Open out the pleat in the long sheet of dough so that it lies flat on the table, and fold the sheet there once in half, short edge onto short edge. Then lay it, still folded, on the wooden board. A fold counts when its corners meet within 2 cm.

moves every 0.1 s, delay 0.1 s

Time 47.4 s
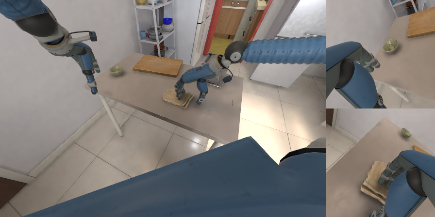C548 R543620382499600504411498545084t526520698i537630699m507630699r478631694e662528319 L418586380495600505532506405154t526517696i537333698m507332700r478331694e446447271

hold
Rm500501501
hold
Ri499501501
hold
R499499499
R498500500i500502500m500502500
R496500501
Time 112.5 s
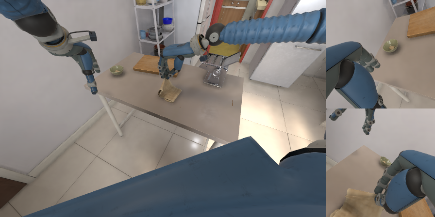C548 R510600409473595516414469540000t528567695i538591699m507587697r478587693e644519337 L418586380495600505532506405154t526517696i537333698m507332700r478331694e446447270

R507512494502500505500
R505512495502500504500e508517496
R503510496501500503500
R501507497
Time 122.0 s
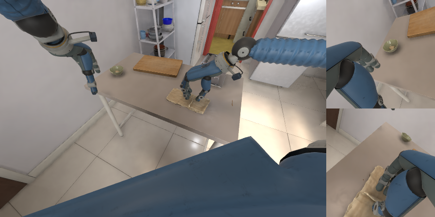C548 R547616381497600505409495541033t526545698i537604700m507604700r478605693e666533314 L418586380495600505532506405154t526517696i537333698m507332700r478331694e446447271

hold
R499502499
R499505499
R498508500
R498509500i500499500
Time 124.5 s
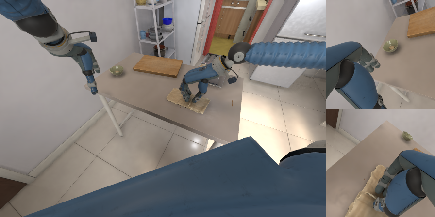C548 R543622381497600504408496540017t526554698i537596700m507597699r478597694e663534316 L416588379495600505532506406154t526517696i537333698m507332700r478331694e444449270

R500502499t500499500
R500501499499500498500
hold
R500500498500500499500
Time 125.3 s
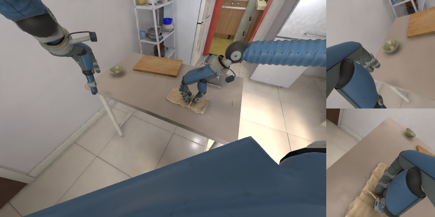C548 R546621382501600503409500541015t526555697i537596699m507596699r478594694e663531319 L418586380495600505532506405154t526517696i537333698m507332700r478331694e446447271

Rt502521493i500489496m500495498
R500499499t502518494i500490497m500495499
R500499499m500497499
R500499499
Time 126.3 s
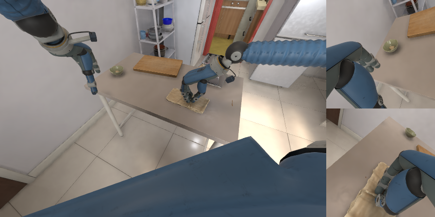C548 R546621382501600503409500541000t527566695i537591698m507589697r478589694e663531319 L418586380495600505532506405154t526517696i537333698m507332700r478331694e446447271

Rt501515495m500498499
Ri499489496r500499500
R500498498
R500497499
R500495499
R500493499m500498500
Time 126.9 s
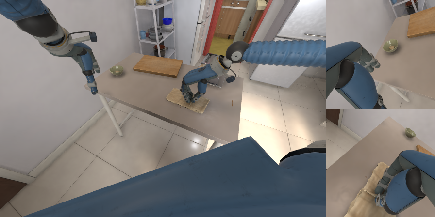C548 R546621382501600503409500541000t527566695i536591699m507589697r478588694e663531318 L418586380495600505532506405154t526517696i537333698m507332700r478331694e446447271

R499491499
R499489498
R499486498t502515495m500498499r500499500
R499485498
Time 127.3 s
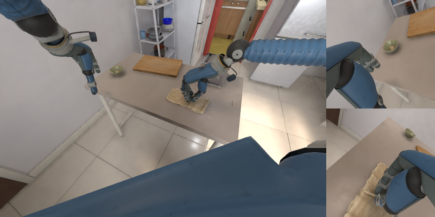C548 R546619382501600503409500541000t527566695i536591699m507588698r478588694e663531318 L418586380495600505532506405154t526517696i537333698m507332700r478331694e446447271

R500488499
Ri500488496m500497499
Rt502515494
R499498499
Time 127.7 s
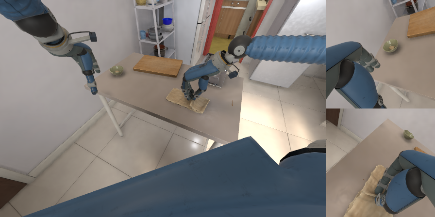C548 R546616382501600503409500541000t527567696i537591699m507588698r478587694e663530317 L418586380495600505532506405154t526517696i537333698m507332700r478331694e446447271

hold
Ri499487496
hold
Rt501516494r500499500
R500494499
R499490499500500499500
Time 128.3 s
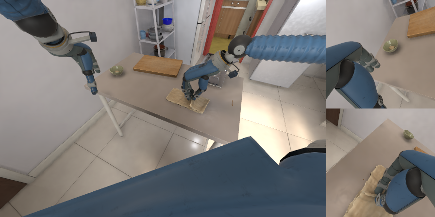C548 R546616382501600503409500541000t527566696i536590699m507587697r478587694e663530318 L418586380495600505532506405154t526517696i537333698m507332700r478331694e446447271

R499486499
R499483498
R499482499499500498500e497498505
R499481500e496497506
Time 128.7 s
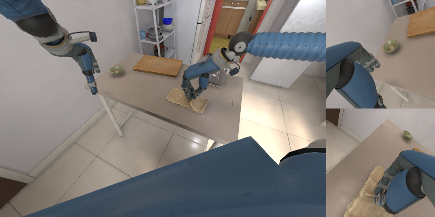C548 R546613382502600503409500541000t527566696i536590699m507587697r478586694e663529318 L418586380495600505532506405154t526517696i537333698m507332700r478331694e446447271

R497479501499501498500
R496478500
R495476501499501498500
R495476501
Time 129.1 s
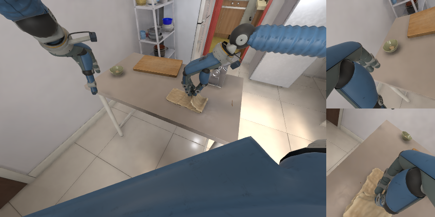C548 R544609381503600502409502541000t527566696i536590699m507587697r478586694e661530318 L416588379495600505532506406154t526517696i537333698m507332700r478331694e444449270

R493475503
R491476504500500498500
R489478504
R488481505500501499500
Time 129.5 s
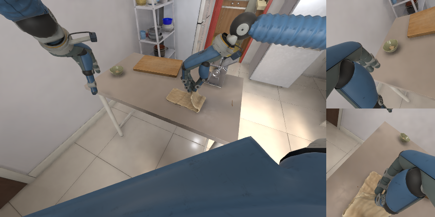C548 R544600383504600501409504542000t527566696i536590699m507587697r478586694e660525321 L418586380495600505532506405154t526517696i537333698m507332700r478331694e446447271

R488484505
R487486506
R486489506500501500500
R486490507
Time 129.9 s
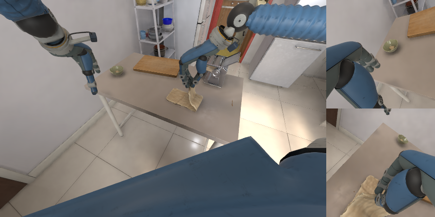C548 R541595385505600500410505542000t527566696i536590699m507587697r478586694e657521324 L418586380495600505532506405154t526517696i537333698m507332700r478331694e446447271

R486491506
R488493505501501500500
R491495503
hold
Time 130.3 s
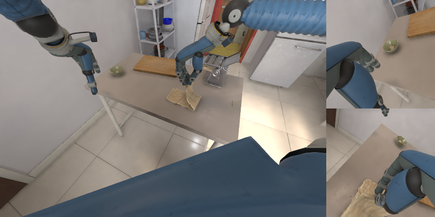C548 R537593387506600500410505543000t527566696i536590699m507587697r478586694e653518328 L418586380495600505532506405154t526517696i537333698m507332700r478331694e446447271

hold
hold
hold
hold
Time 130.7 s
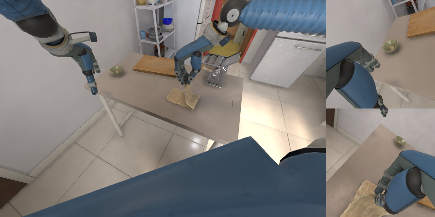C548 R536592388506600501410505544000t527566696i536590699m507587697r478586694e653518328 L418586380495600505532506405154t526517696i537333698m507332700r478331694e446447271

hold
hold
hold
hold
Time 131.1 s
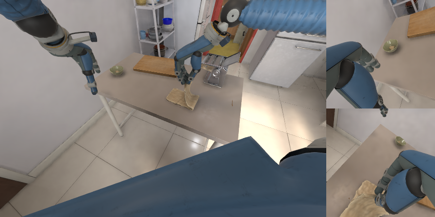C548 R536592388506600501410505544000t527566696i536590699m507587697r478586694e653518328 L418586380495600505532506405154t526517696i537333698m507332700r478331694e446447271

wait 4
R498499500
R496500502500501500500
R494501504500502500500
R493501506500503500500
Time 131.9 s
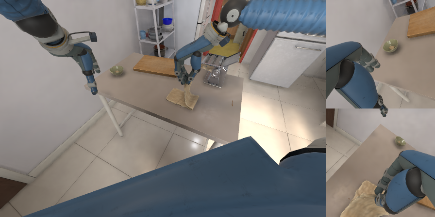C548 R535593388506600501410505544000t527566696i536590699m507587697r478586694e652518329 L418586380495600505532506405154t526517696i537333698m507332700r478331694e446447271

R492501507500503500500
R492501507500503500500
R492501506
R492501505501502500500
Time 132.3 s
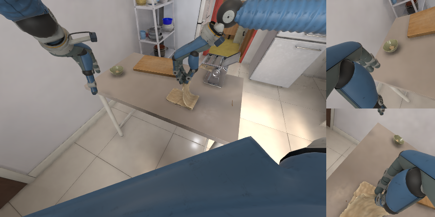C548 R533594391506600500412505547000t527566696i536590699m507587697r478586694e650517331 L418586380495600505532506405154t526517696i537333698m507332700r478331694e446447271

hold
hold
R499498500
hold
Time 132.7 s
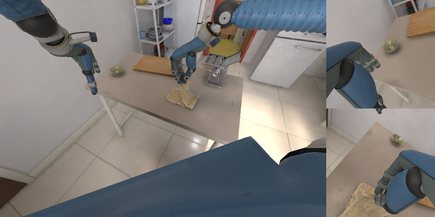C548 R531594392506600500412505548000t527566696i536590699m507587697r478586694e648516332 L418586380495600505532506405154t526517696i537333698m507332700r478331694e446447271

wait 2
R500497499
R500495498
R501494498
R501493497
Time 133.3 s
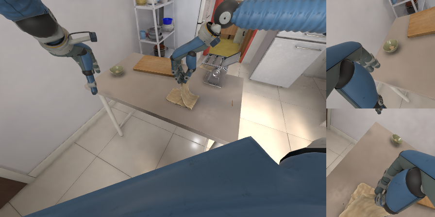C548 R531594392506600501412505548000t527566696i536590699m507587697r478586694e649516332 L418586380495600505532506405154t526517696i537333698m507332700r478331694e446447271

R501493497
R501493497
hold
R500496499499500500500
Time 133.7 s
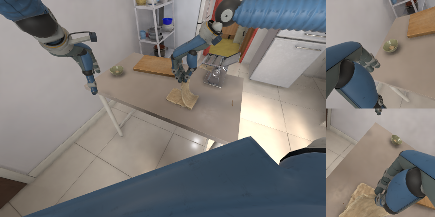C548 R532592392506600501412505548000t527566696i536590699m507587697r478586694e649515332 L418586380495600505532506405154t526517696i537333698m507332700r478331694e446447271

hold
R499498499
hold
hold
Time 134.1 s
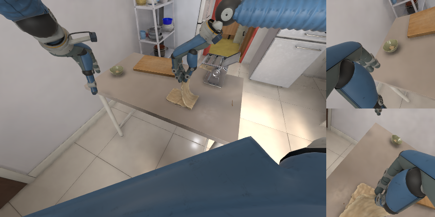C548 R532592392506600500412505548000t527566696i536590699m507587697r478586694e649515332 L418586380495600505532506405154t526517696i537333698m507332700r478331694e446447271

hold
R497498500
R495498501e494503506
R494499502
R493500502
R492503503
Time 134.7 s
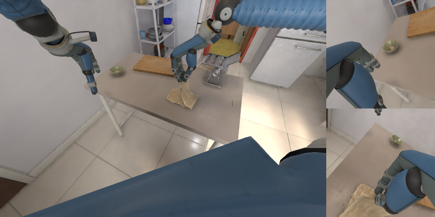C548 R531592392506600500413505548000t527566696i536590699m507587697r478586694e648515333 L418586380495600505532506405154t526517696i537333698m507332700r478331694e446447270

R491507503501500500500
R489511505500500499500
R487514506500500498500
R486517508499500498500
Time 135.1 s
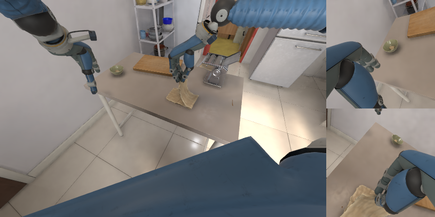C548 R529594394506600500412505548000t527566696i536590699m507587697r478586694e646514335 L418585380495600505532506405154t526517696i537333698m507332700r478331694e446447270

R484519508499500497500
R485521507499500497500
R484521507499500497500
R484522507500500497500e477504520
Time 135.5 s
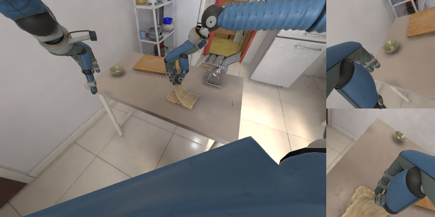C548 R524600396509600497413509548000t527566696i536590699m507587697r478586694e639513340 L418585380495600505532506405154t526517696i537333698m507332700r478331694e446447270

R485523508500500497500
R486523507500500498500
R488522506499500498500
R491519504
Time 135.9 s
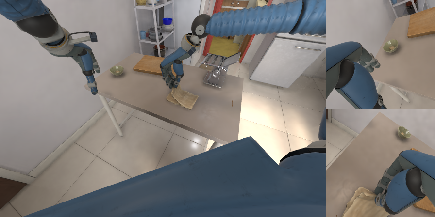C548 R520609399513599496413514548000t527566696i536590699m507587697r478586694e632515346 L418586380495600505532506405154t526517696i537333698m507332700r478331694e446447271

R493514503
R496508501
hold
R499500499
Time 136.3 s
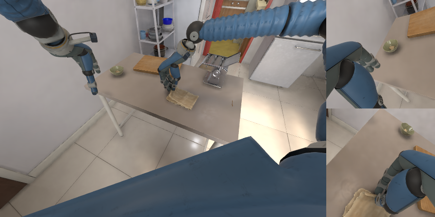C548 R517615401515599495413515547000t527566696i536590699m507586697r478586694e628516349 L418587380495600505532506405154t526517696i537333698m507332700r478331694e446447271

hold
hold
R501494497501499500500
R503489494
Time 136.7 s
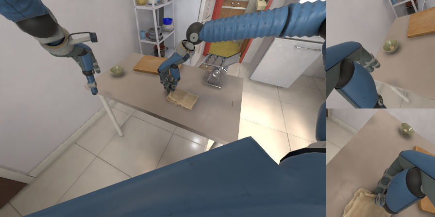C548 R517615401514599495413515547000t527566696i536590699m507586697r478586694e628516349 L418587380495600505532506405154t526517696i537333698m507332700r478331694e446447271

R507481491501499501500
R512474489502499503500e518501488
R516467487502499504500e525502482
R518464484502500504500e528502479
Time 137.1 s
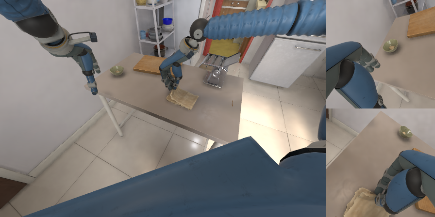C548 R520610398512599497412512547000t527566696i536590699m507586697r478586694e631515346 L418587380496600505532506405154t526517696i537333698m507332700r478331694e446447271

R519462482501500504500e527501479
R518462482501500503500
R516465485501500503500
R514471487
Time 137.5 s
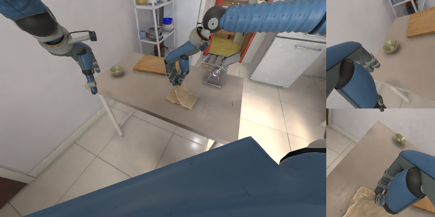C548 R526596393507600501412506547000t527566696i536590699m507587697r478586694e644514336 L418586380496600505532506405154t526517696i537333698m507332700r478331694e446446271

R509481492500500501500
R504489495
hold
hold
